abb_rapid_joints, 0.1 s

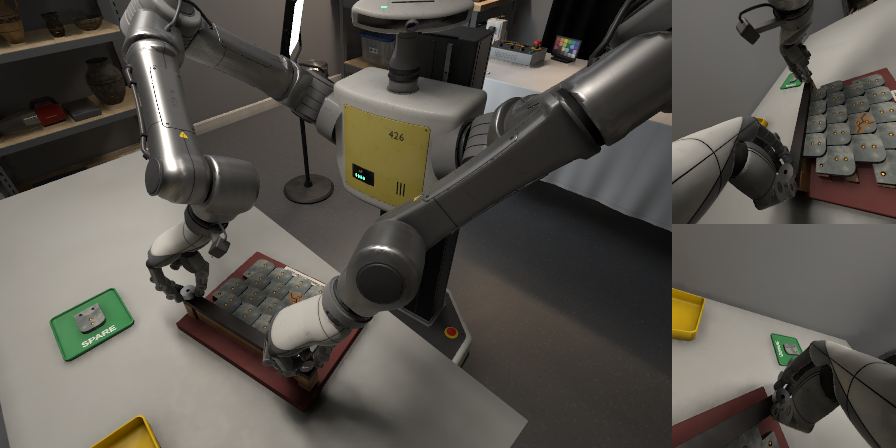R joints 125 38 -115 94 -85 80 -60, 603 -82 83, 0 -1 -100, 66 -75 1, 17, tips 16 34 134, 26 66 136, 7 68 135, -12 46 60. L joints 139 64 -144 128 100 -11 25, 576 171 83, -1 1 -100, -67 74 1, 18, tips 16 -34 134, 25 -68 135, 6 -68 135, -12 -47 60. Torso joints 556. Base. Camera 772 408 589, -58 -50 -64, -63 78 -4
T_ROB_R: MoveAbsJ [125.1,37.9,-114.7,94.1,-84.7,79.9,-60.1], vmax, fine, tool0;
T_ROB_R: g_MoveTo 17.1;
T_ROB_R: Set_thumb [15.8,33.8,134.1];
T_ROB_R: Set_index [25.9,65.9,136.1];
T_ROB_R: Set_middle [7.1,68.4,135.0];
T_ROB_R: Set_ring [-11.5,46.4,59.8];
T_ROB_L: MoveAbsJ [138.5,63.5,-143.9,127.8,99.7,-10.7,24.9], vmax, fine, tool0;
T_ROB_L: g_MoveTo 17.6;
T_ROB_L: Set_thumb [15.9,-33.9,133.7];
T_ROB_L: Set_index [25.4,-67.7,134.7];
T_ROB_L: Set_middle [6.3,-67.7,134.8];
T_ROB_L: Set_ring [-11.6,-46.7,60.4];
Set_torso [555.9];
Set_base [0.0,0.0,0.0];

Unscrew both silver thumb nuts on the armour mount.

T_ROB_R: MoveAbsJ [124.9,41.0,-113.7,98.1,-89.0,74.8,-66.9], vmax, fine, tool0;
T_ROB_R: g_MoveTo 2.2;
T_ROB_R: Set_thumb [16.7,43.8,131.5];
T_ROB_R: Set_index [24.2,57.9,133.7];
T_ROB_R: Set_middle [6.9,61.9,132.5];
T_ROB_R: Set_ring [-11.6,46.5,59.8];
T_ROB_L: MoveAbsJ [133.9,68.4,-140.4,130.9,68.9,-19.0,59.6], vmax, fine, tool0;
T_ROB_L: g_MoveTo 2.4;
T_ROB_L: Set_thumb [15.8,-44.8,131.0];
T_ROB_L: Set_index [24.3,-62.6,133.2];
T_ROB_L: Set_middle [6.1,-61.3,132.2];
Set_torso [556.7];
Set_base [0.0,-0.1,0.0];
